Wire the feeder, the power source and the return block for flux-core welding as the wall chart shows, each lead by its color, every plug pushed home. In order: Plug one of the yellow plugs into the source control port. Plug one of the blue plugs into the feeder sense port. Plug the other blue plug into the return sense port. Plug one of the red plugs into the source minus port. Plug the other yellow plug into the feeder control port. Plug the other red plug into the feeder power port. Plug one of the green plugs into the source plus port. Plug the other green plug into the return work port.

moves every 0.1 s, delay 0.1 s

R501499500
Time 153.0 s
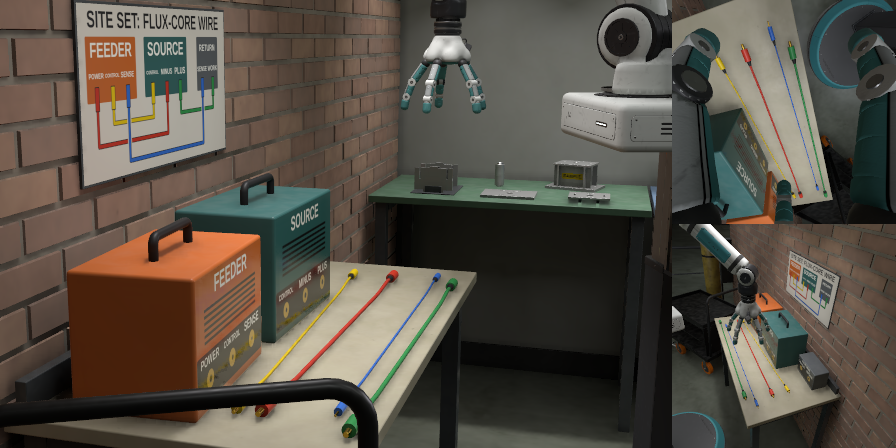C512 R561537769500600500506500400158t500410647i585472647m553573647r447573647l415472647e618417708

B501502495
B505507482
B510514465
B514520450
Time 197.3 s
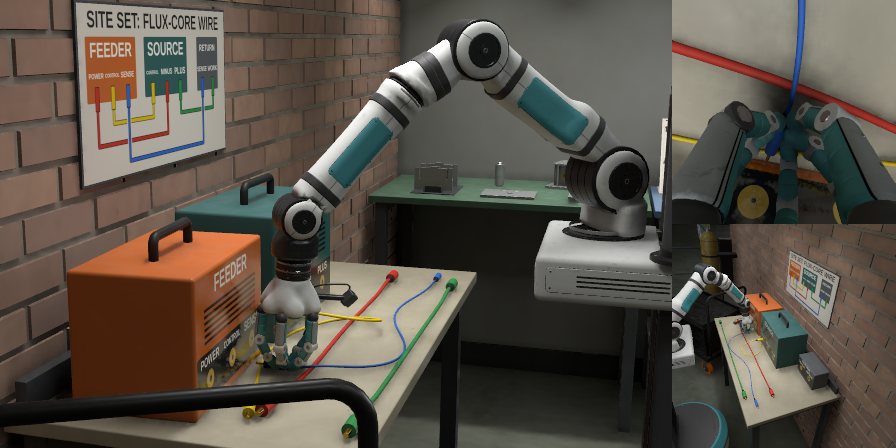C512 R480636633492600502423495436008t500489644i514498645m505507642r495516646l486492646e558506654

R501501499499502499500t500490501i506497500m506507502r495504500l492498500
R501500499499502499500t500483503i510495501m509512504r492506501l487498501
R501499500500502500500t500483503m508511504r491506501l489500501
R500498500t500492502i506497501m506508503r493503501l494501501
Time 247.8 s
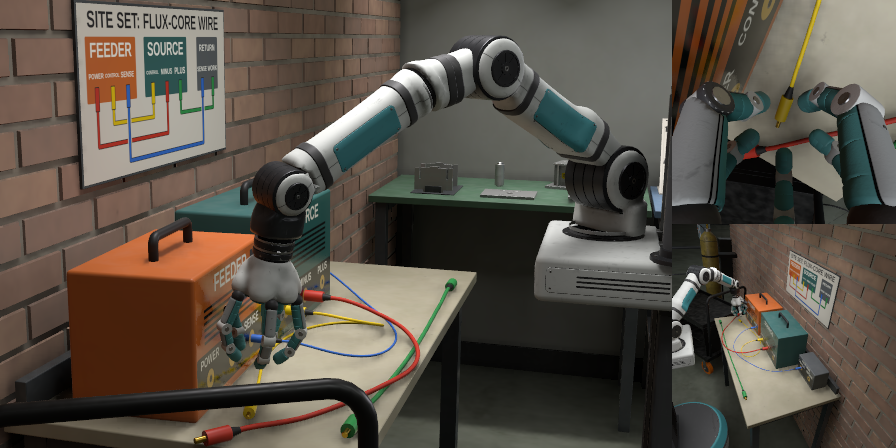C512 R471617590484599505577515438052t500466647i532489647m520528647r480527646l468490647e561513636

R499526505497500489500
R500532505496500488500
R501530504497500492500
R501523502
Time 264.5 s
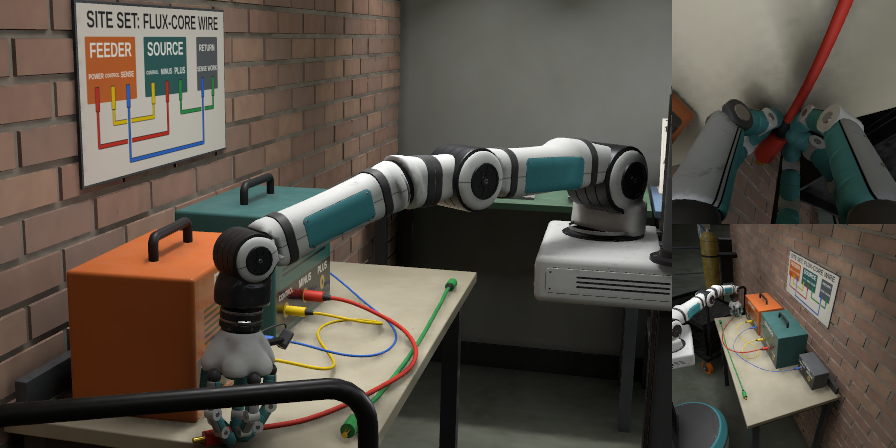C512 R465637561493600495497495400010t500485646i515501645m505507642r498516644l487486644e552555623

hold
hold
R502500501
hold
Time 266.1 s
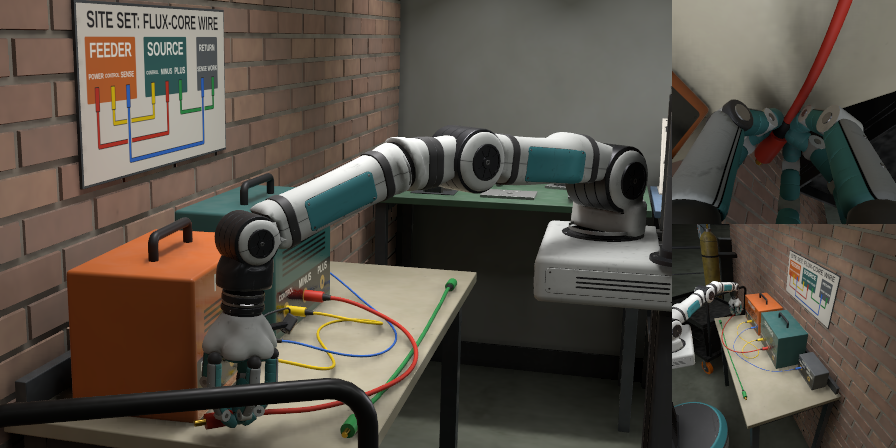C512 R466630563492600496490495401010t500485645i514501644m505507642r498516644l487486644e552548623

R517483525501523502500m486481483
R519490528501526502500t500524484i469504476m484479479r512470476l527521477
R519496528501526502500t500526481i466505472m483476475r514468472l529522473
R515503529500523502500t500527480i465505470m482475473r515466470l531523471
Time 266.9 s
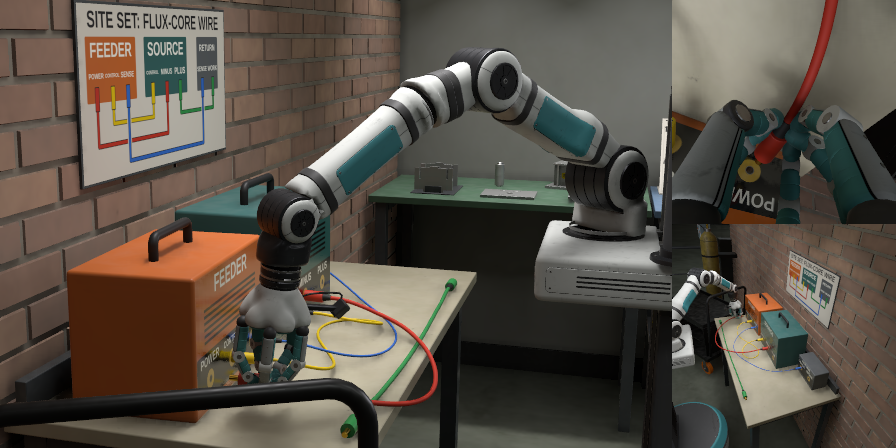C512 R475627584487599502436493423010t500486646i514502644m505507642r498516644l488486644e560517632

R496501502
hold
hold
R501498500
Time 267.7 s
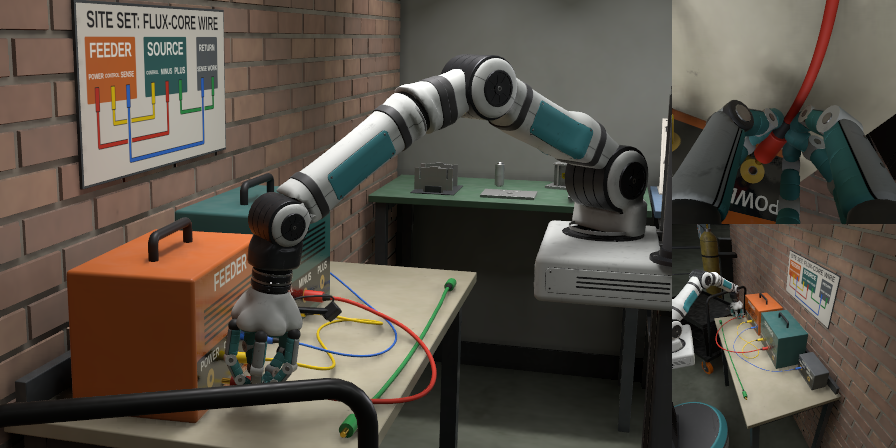C512 R472628585487599503436494423010t500486646i514502644m505507642r498516644l488486644e558520632

R499498502
R497497502
R496497502
R496496502501499501500
R497497503
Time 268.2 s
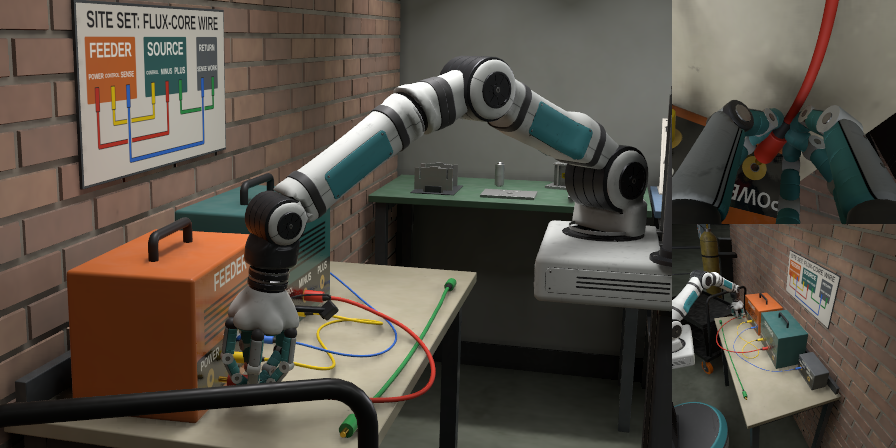C512 R471628585487599503436494423010t500486646i514502644m505507642r498516644l488486644e557521633

R497499502
R496500501
R497500501
R498500501
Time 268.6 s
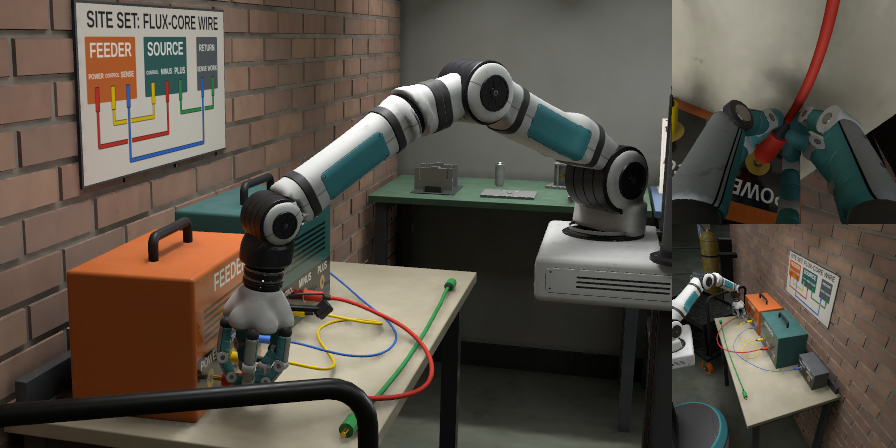C512 R469627586486599504437494423010t500486646i514502644m505507642r498516644l488486644e556522633

R498500501
R498500501
R498499501
R498499501
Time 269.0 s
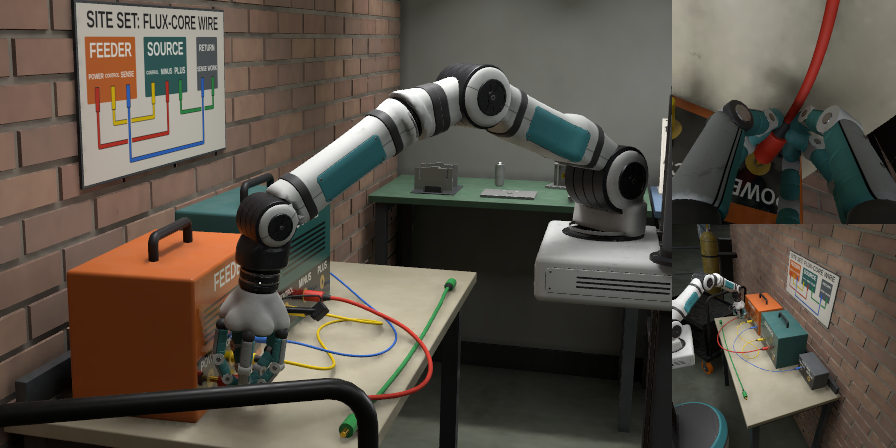C512 R467628586486599504437494423010t500486646i514502644m505507642r498516644l488486644e555524633

R499499501
hold
hold
R501497501500500502500
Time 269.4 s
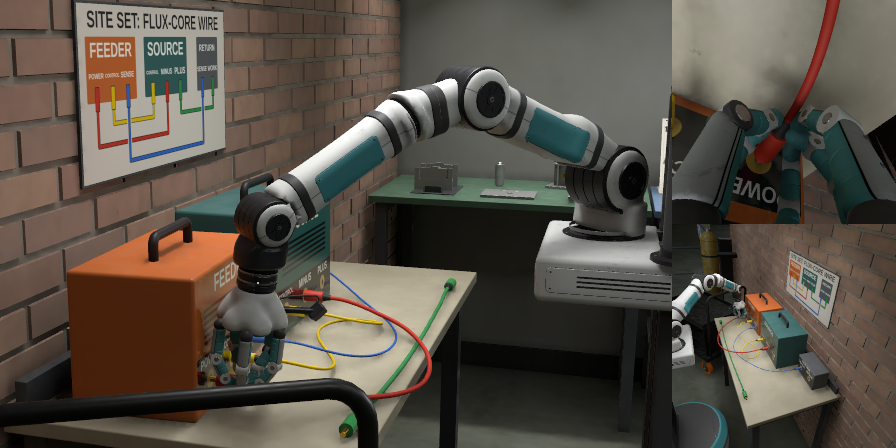C512 R467628586486599504437494423010t500486646i514502644m505507642r498515644l488486644e555524633

R501496501500500504500
R500496501501500505500
R499495501501500505500
R499494501501500505500
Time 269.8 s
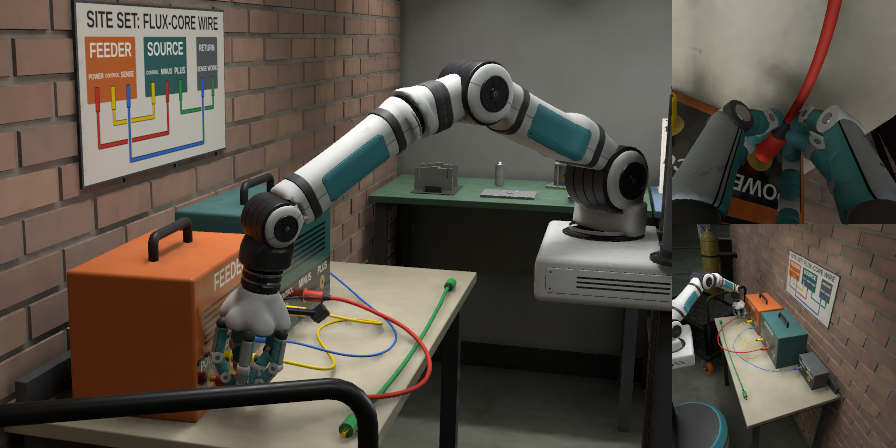C512 R467628586482598505437492423010t500486646i514502644m505507642r498516644l488486644e556522632

R498494501501500504500
R496494502500500503500
R493495503
R492495503
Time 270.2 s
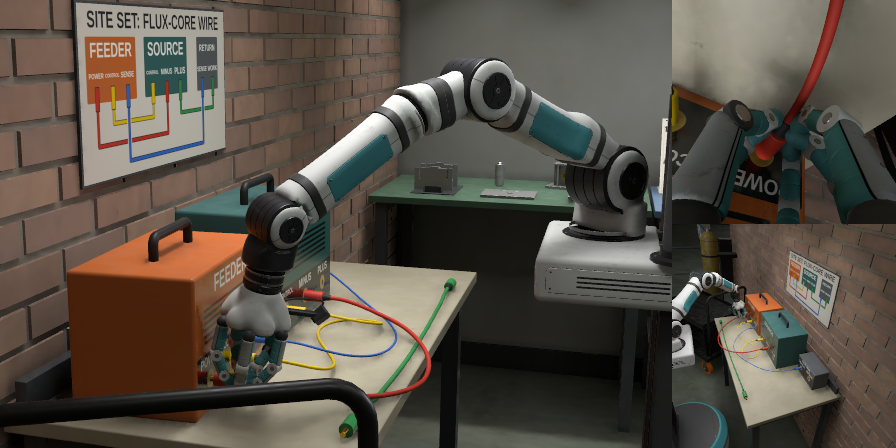C512 R466627587478598505438490423010t500486646i514502644m505507642r499515644l488486644e557521632

R491495503
R491495503
R491495503
R493495502
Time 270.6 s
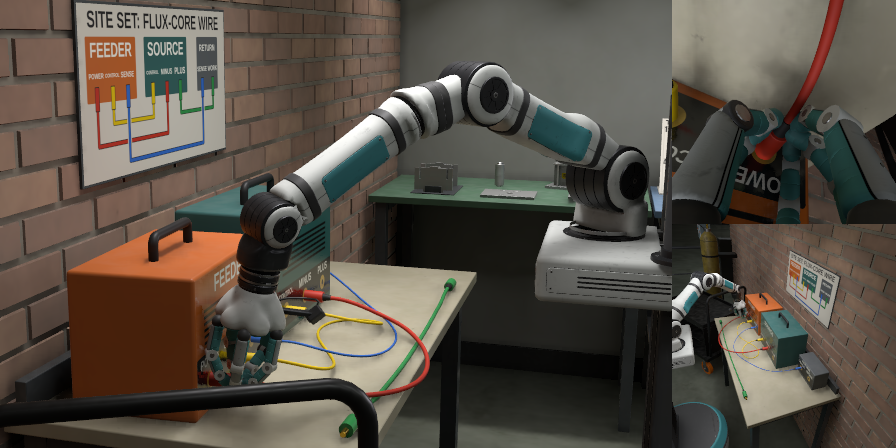C512 R464628587479598505437490423010t500486646i514502644m506507642r499515644l488486644e556523633

hold
hold
R497495502t500523483i470506475m484479478r514473475l528519475
R499495501t500506493i489500490m495495493r503489490l512511489
R501495501t500485500i513492501m511516503r489509501l489501500
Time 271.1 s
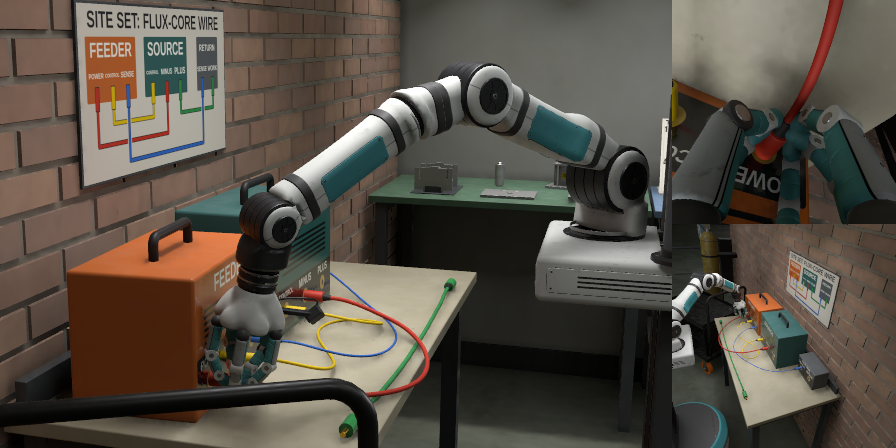C512 R464627587479598505437490423010t500485646i514502644m506506642r499515644l488486644e556523633

R503495500t500481501i522490503m516524505r483517503l478498502
R503494500t500477503i523489504r482518504l476498503
R502493500t500488502i517489503r482517504l480502503
R503487500i505495501r483514502l492504501
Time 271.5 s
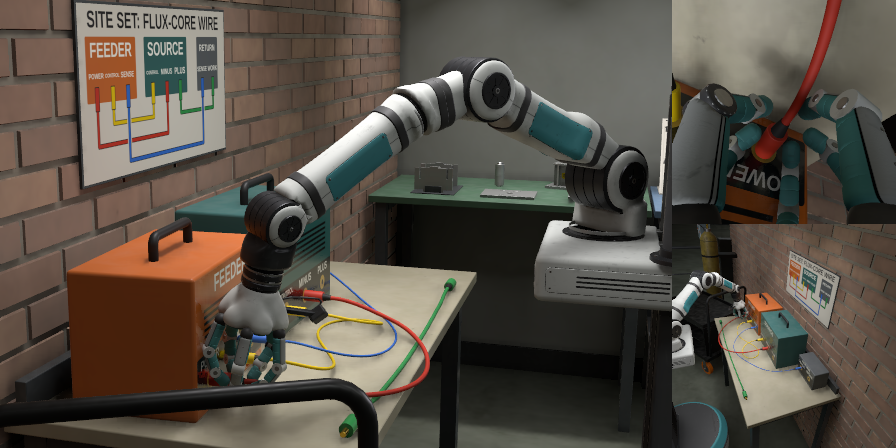C512 R465627587477597505438490422045t500467646i532493646m518525646r491525645l471485646e557521633

R507479500i499498500r483511501l499504500
R516468502r485507500l502501500
R525463506r488502500
R531470522499505499500r500495500
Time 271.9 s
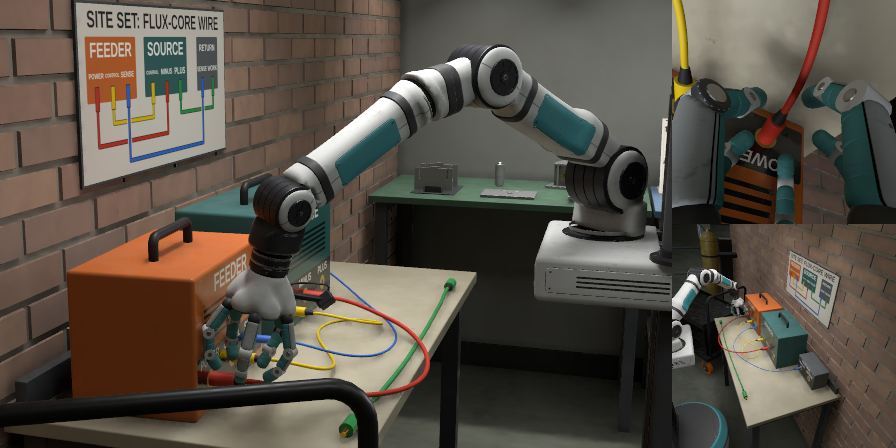C512 R468619587476597505438489422065t500462647i537488647m522530647r474537647l463488647e561514634

R532483540498510499500r506493500
R529491550497514499500r508494500
R528494551497516499500
R528496551497518498500
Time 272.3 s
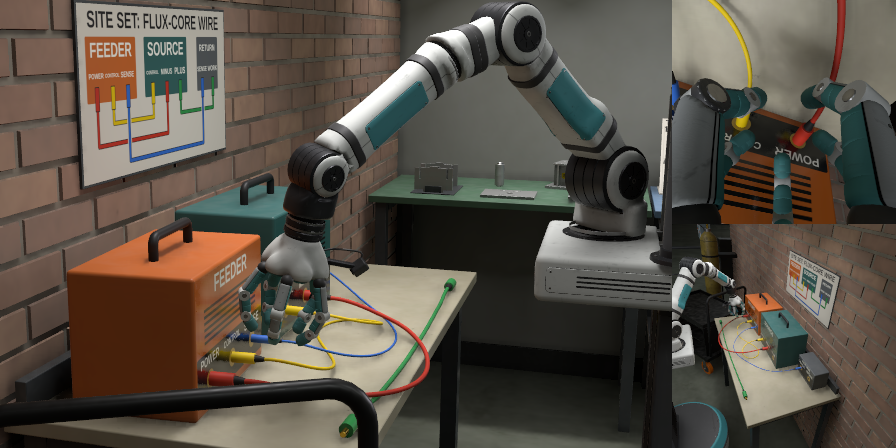C512 R481610601478597505428487431061t500462647i536488647m522530647r475532647l464488647e571498643

R528497551497519498500
R527498552497520498500
R527498552497522499500
R527498552497523499500
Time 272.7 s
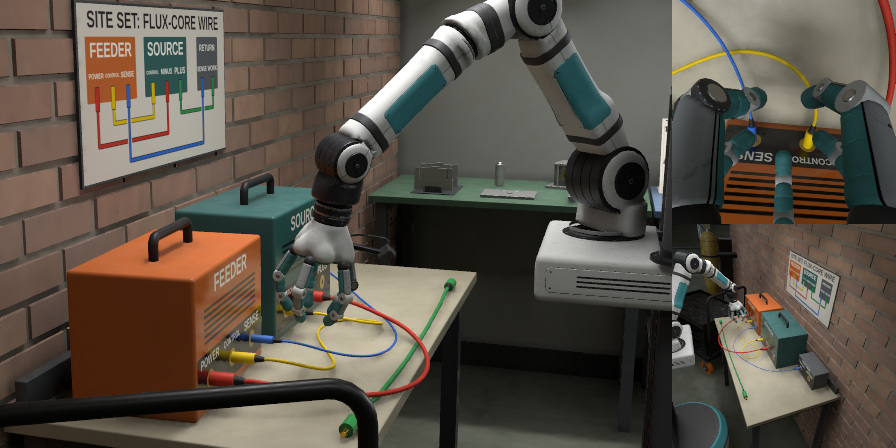C512 R493609623481598506412486455060t500462647i536488647m522530647r477530647l464488647e580488654

R527498551496524498500
R527499551496525498500
R527499552497526499500
R527499552498527499500
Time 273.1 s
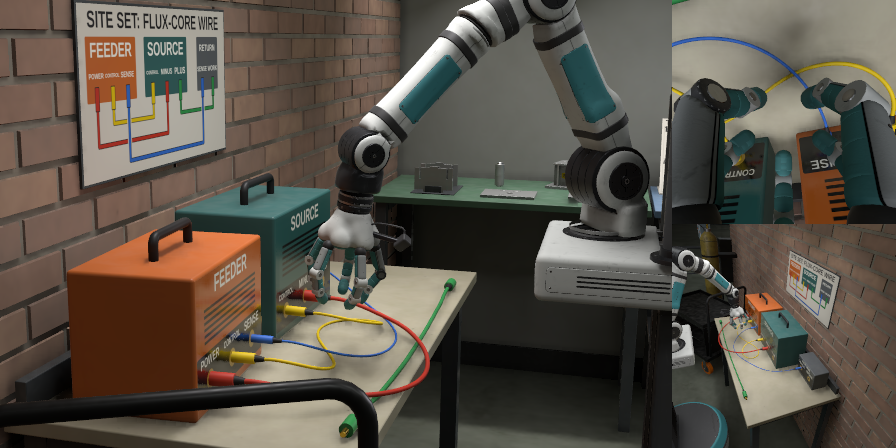C512 R504609646485599506402486490060t500462647i536488647m522530647r477530647l464488647e588482664

R527499551498527498500
R526500551498527498500
R526500552498527499500
R527500552498527499500
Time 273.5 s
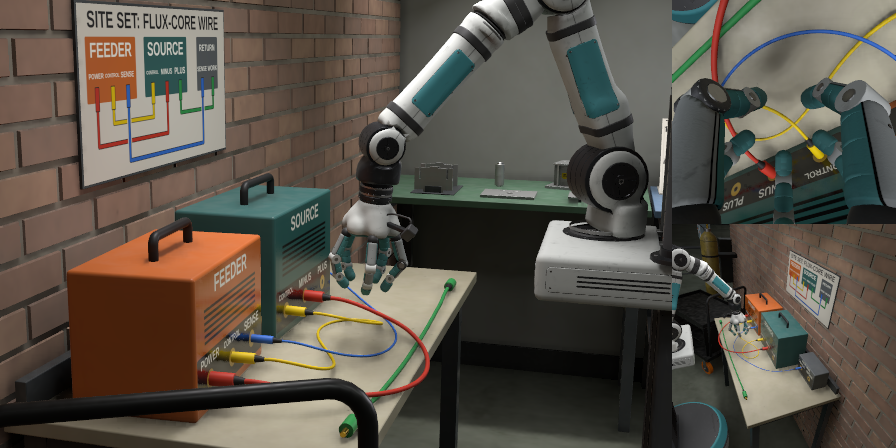C512 R515609668490599507406488531060t500462647i536488647m522530647r477530647l464488647e596478672

R527499551499527499500
R527500551499526499500
R527500552500526499500
R527500553500525499500
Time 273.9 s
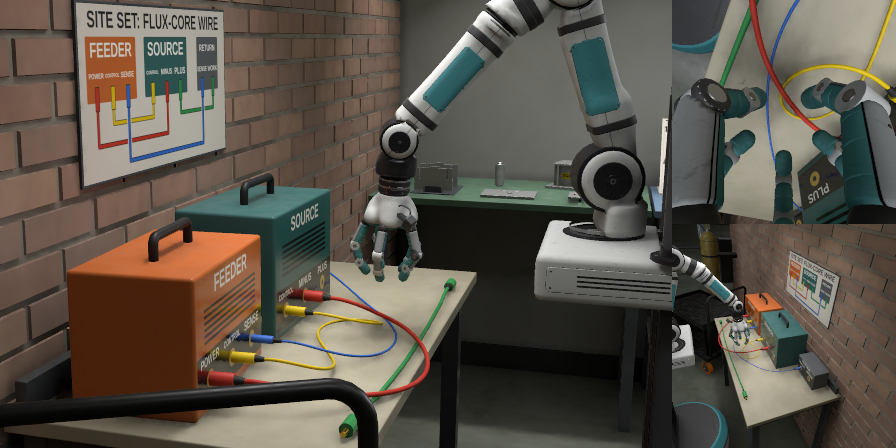C512 R527610691493600507425491566060t500462647i536488647m522530647r477530647l464488647e603476677

R526500552500524499500
R526501552500523499500
R526501552501522499500
R527501552501521499500
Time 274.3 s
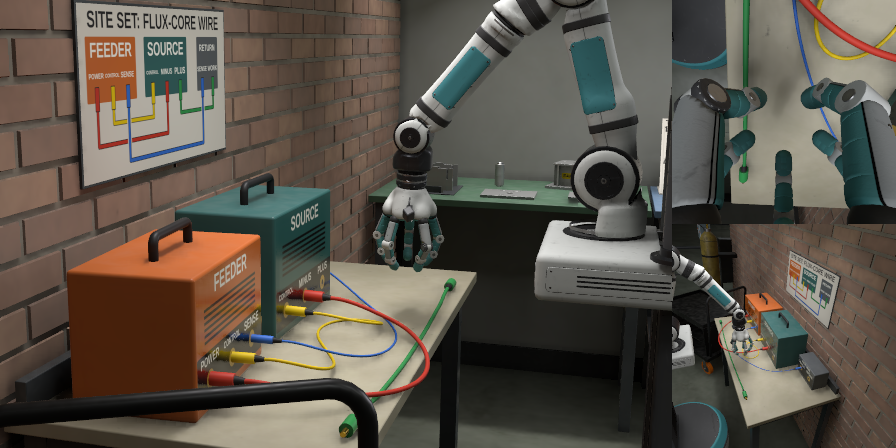C512 R538610713497600507454493589060t500462647i536488647m522530647r477530647l464488647e606476681

R526501552501519499500
R526502552501517499500
R526503552501516499500
R526503552502512499500
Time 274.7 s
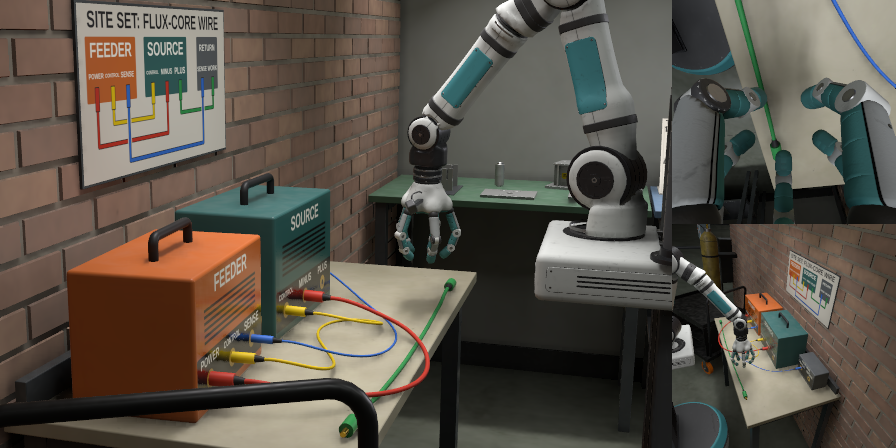C512 R549611735500600507482493598060t500462647i536488647m522530647r477530647l464488647e606476688

R526503551502508499500
R524504547501504499500
R520506540
R513508526
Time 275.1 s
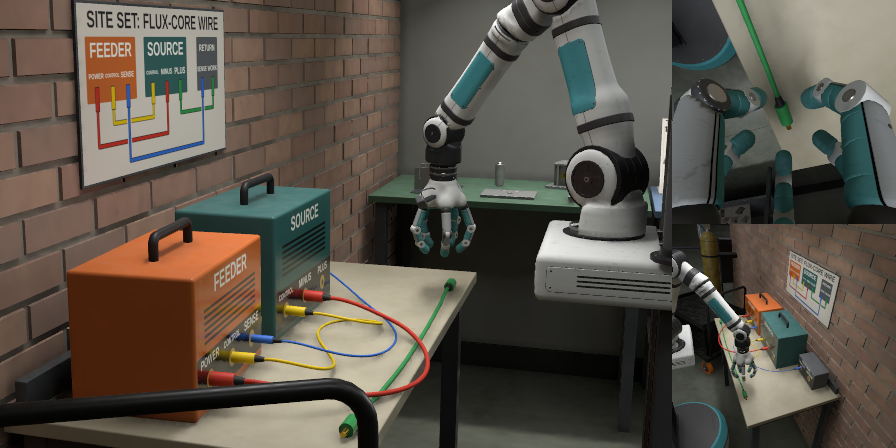C512 R559612755502600508496492600060t500462647i536488647m522530647r477530647l464488647e605478697

R506508513
R502504505
hold
hold
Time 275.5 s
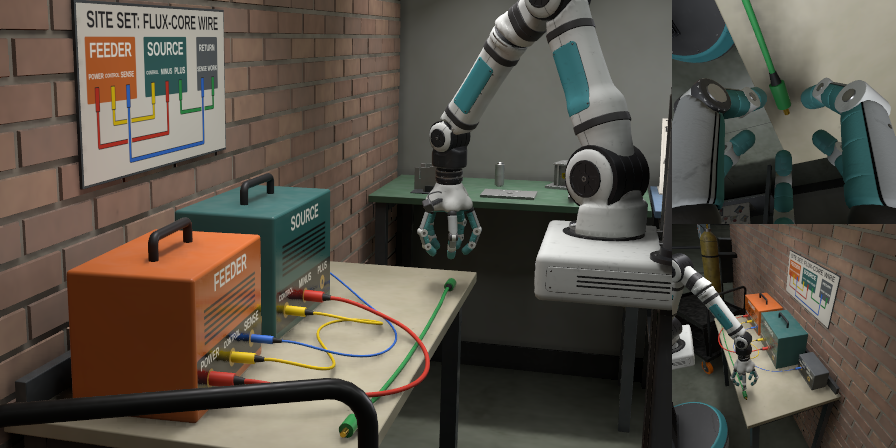C512 R564616764502600508496492600060t500462647i536488647m522530647r477530647l464488647e604480702

hold
hold
R500500499
hold
R500500499
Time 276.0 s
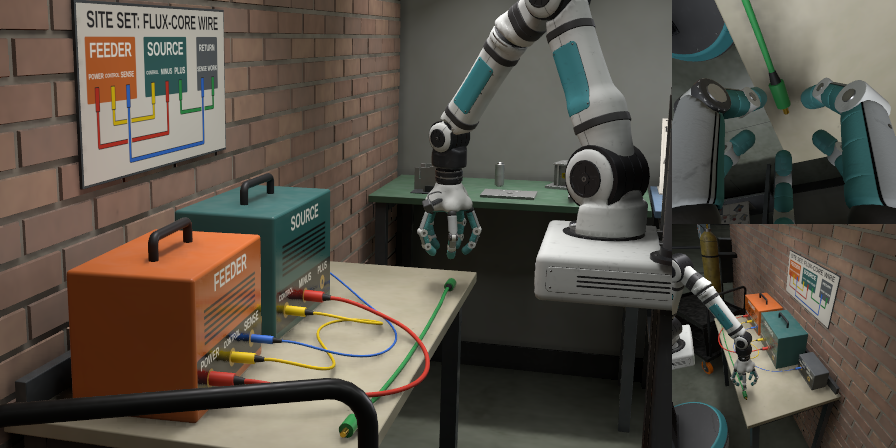C512 R564616764502600508495492600060t500462647i536488647m522530647r477530647l464488647e604480702

hold
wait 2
R503507496500501500500
R506517493
R507528491500501501500
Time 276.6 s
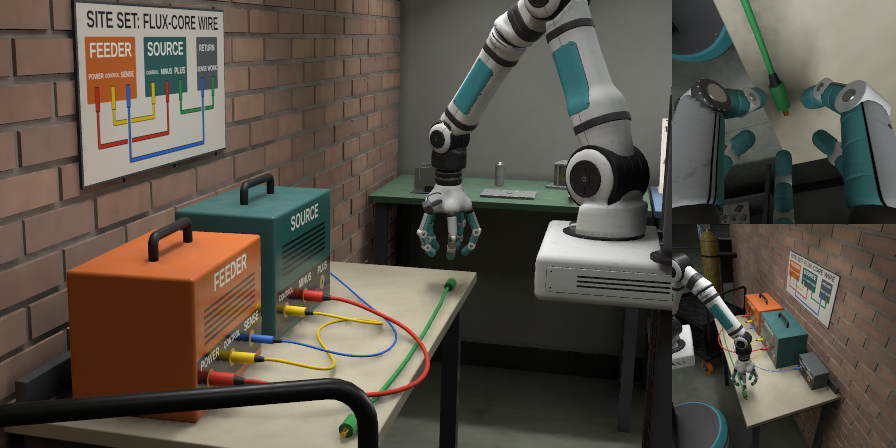C512 R564617764503600508496492600060t500462647i536488647m522530647r477530647l464488647e603481702

R508533491500502501500
R505530494
R503524497
R501518499
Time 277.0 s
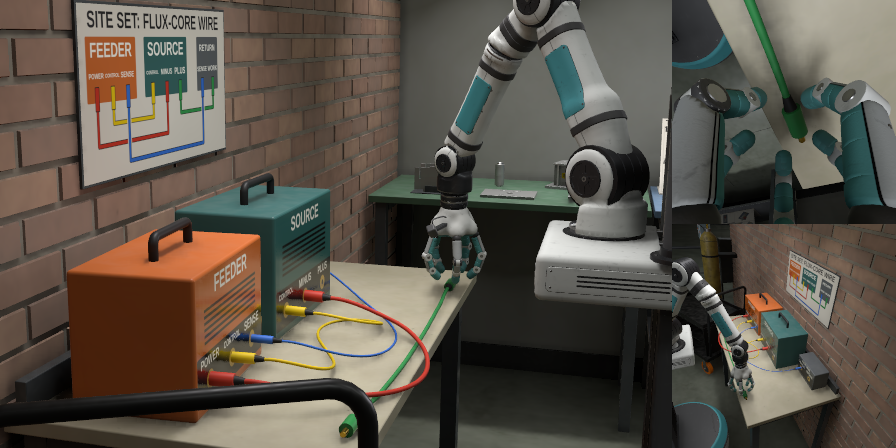C512 R566630760502600508498492600060t500462647i536488647m522530647r477530647l464488647e599484708

R501513499
R500507500
hold
R501500500
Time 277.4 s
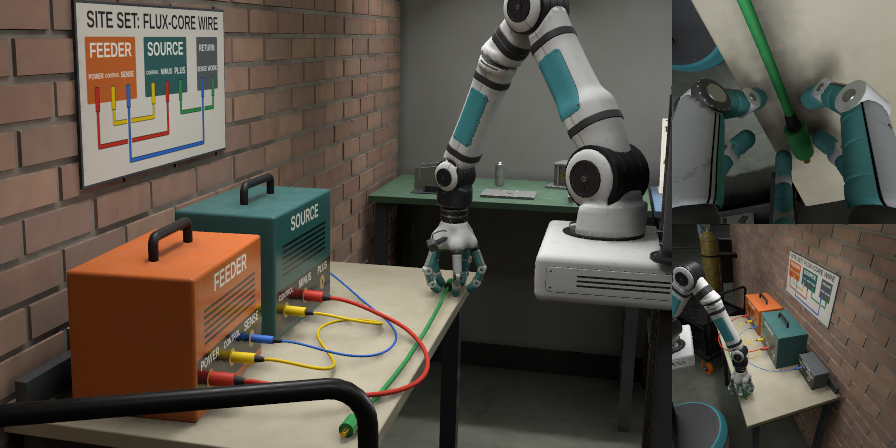C512 R566636760502600508498492600059t500462647i536488647m522530647r477530647l464488647e596487712

Rt500503500i498501500m499498500r501499500l502501500
Rt500506500i495502500m497495500r503496500l505502500
Rt500509500i492503500m495493500r505493500l508503500
Rt500510500i490503500m494491500r507491500l510503500
Rt500511500i489504500m493490500r507491500l511503500
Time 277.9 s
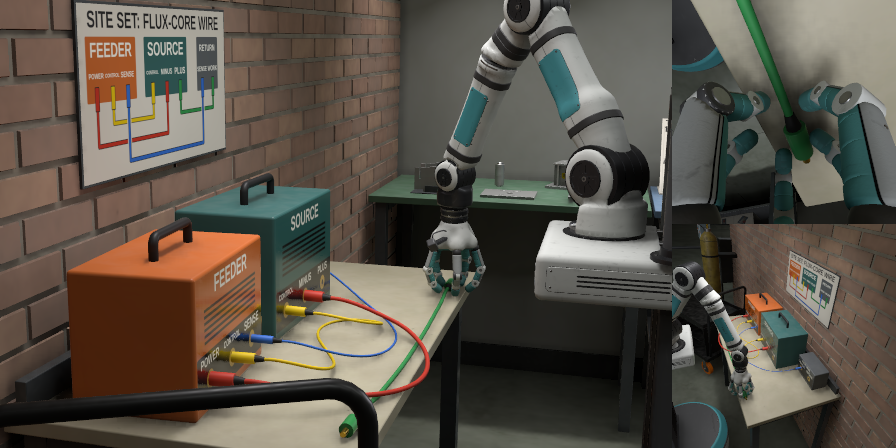C512 R567636760502600508498492600050t500468647i532490647m520527647r480527647l468490647e596487712

Rt500511500i488504500m500500499r508490500l511503500
Rt500511500i488504500m500502499r509490500l511504500
Rt500506500i494502500r510490499l511504500
Rt500500499i499500498r507494498l506502499
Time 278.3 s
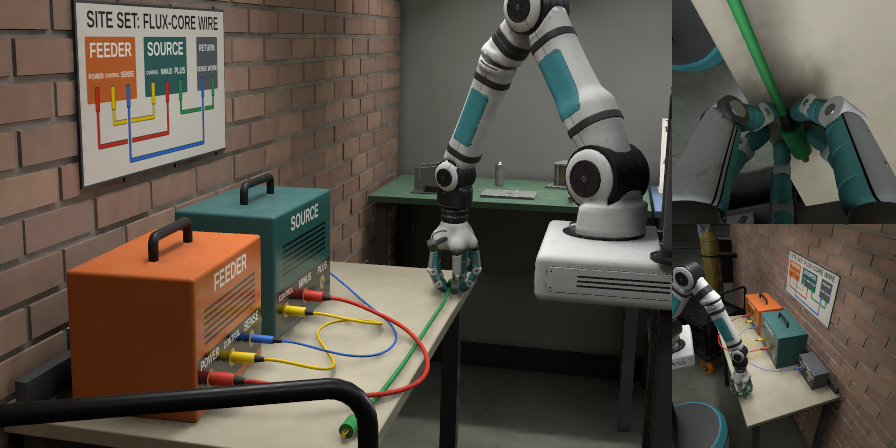C512 R567636760502600508498492600033t500481648i521494648m519523647r485518649l481494647e596487712

Rt500508497i488502495m493493497r509491494l508502496
Rt500520489i472507483m483479487r518480482l521507485
Rt500529481i460511470m475469475r525471469l531510473
Rt500529479i458510465m475468472r527472467l529511472
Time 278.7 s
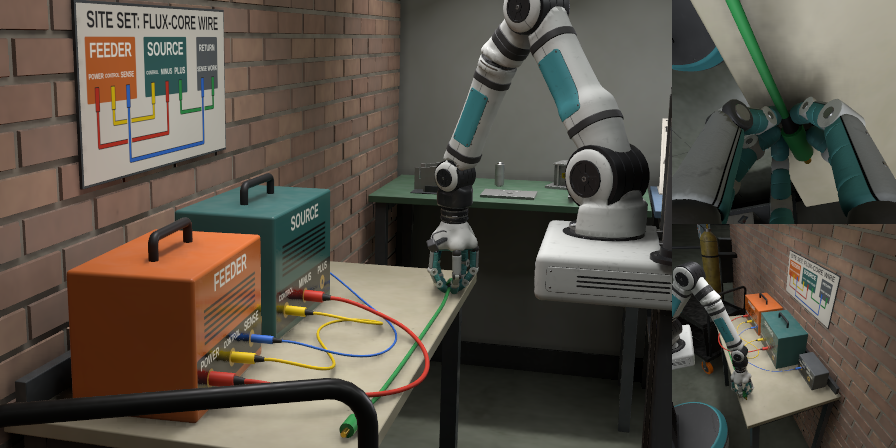C512 R567636760502600508498492600022t500485646i519497647m518521646r487508646l493497643e596487712

Rt500526480m476472474r527475469l525510475
Ri460506467m477473475l525509477
R500500500t500525481
hold
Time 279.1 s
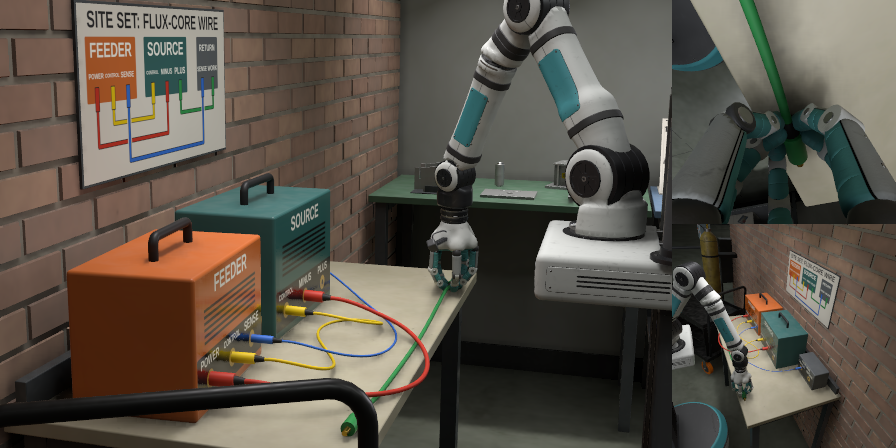C512 R567636760502600508498492600017t500489645i517502646m516517644r487506644l496498640e596487712

R501500500
hold
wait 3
R501501500
hold
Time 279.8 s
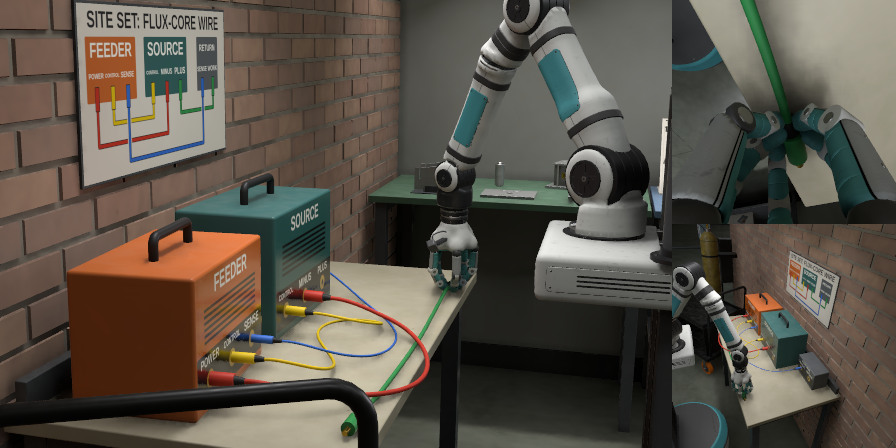C512 R567637760502600508498492600017t500489645i517502646m516517644r487506644l496498640e596487712

hold
hold
hold
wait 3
R500491499
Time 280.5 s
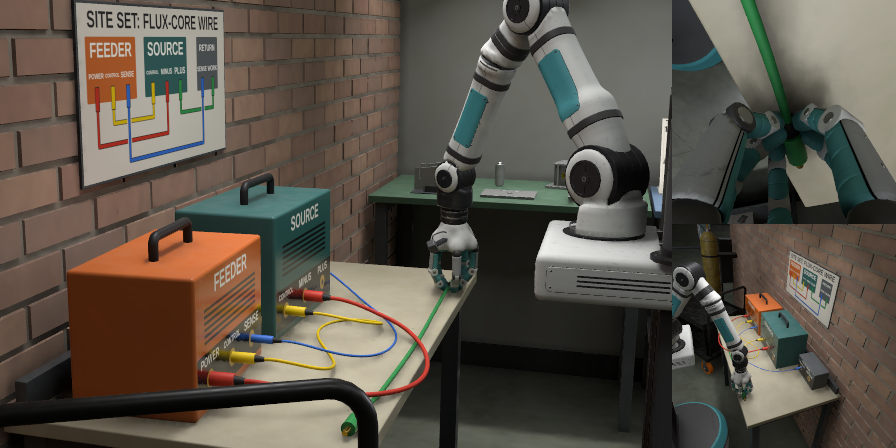C512 R567637760502600509498491600017t500489645i517502646m516517644r487505644l496498640e596487713

R498481500
R489471501500497500500
R478466502500493500500
R470469500499485500500
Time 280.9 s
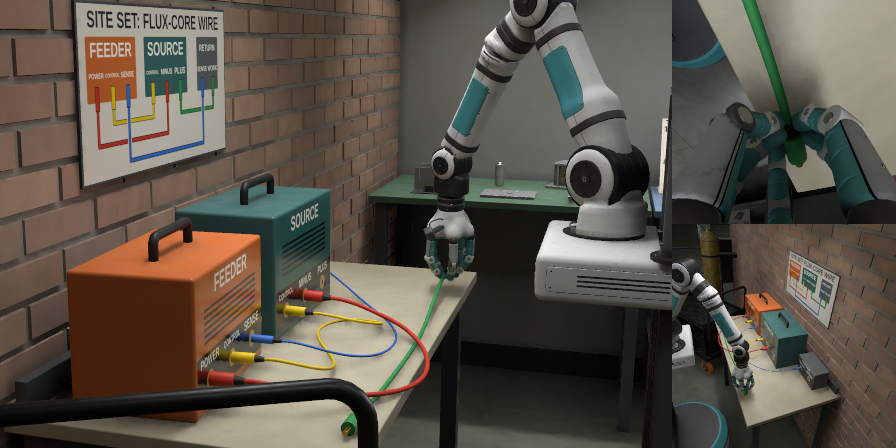C512 R563628761502600509495491599017t500489645i517502646m516517644r487505644l496498640e598484708

R467476497499476500500
R468484493499472500500
R471489489499472501500
R475492485499473501500
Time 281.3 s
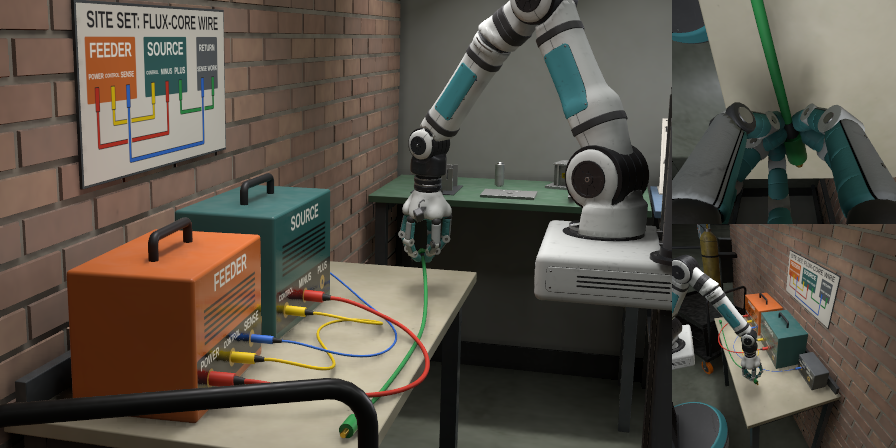C512 R549619759499600508461493592017t500489645i517502646m516517644r487505644l496498640e598482703

R477494484500473501500
R478496483500472501500
R479498482500472501500
R481499481500473501500
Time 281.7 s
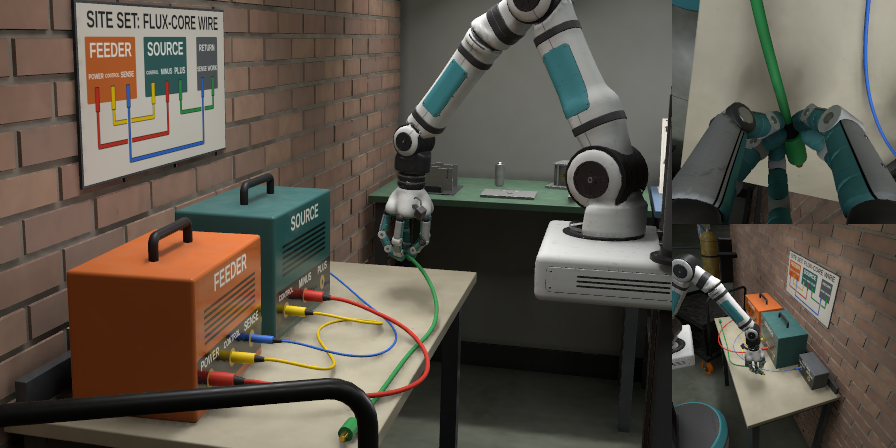C512 R539617751495600507427492568017t500489645i517502646m516517644r487505644l496498640e595482700

R481499481501473502500
R480500480501472502500
R480502478501472501500
R480506476502473501500
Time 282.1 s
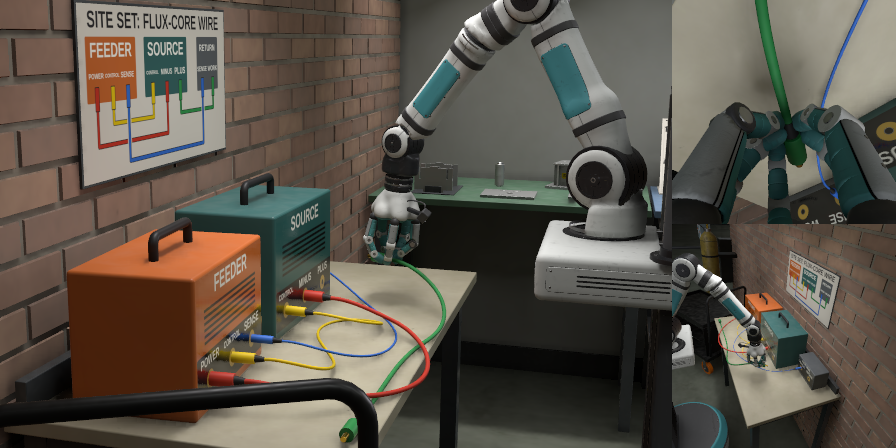C512 R529617743491599505406490532017t500489645i517502646m516517644r487505644l496498640e593482697

R480510474502473502500
R479517473501477502500
R478521475501483501500
R479517486501490501500
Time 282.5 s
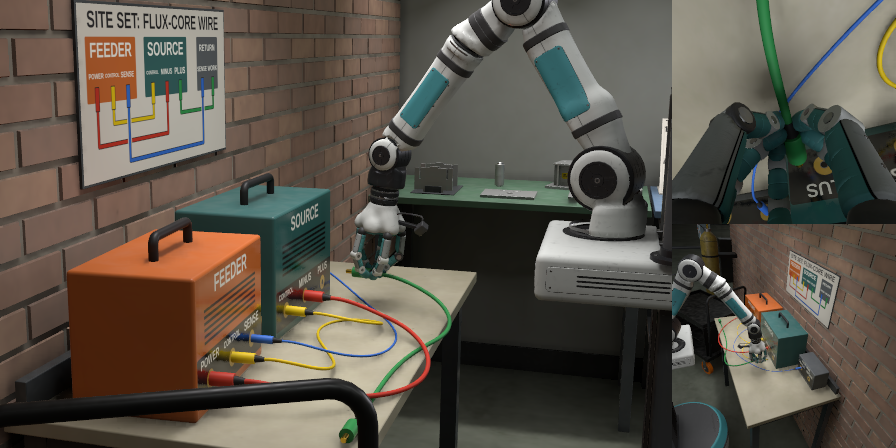C512 R520623731488599504401488496017t500489645i517502646m516517644r486505644l496498640e587484696

R483510497
R490503502
hold
hold
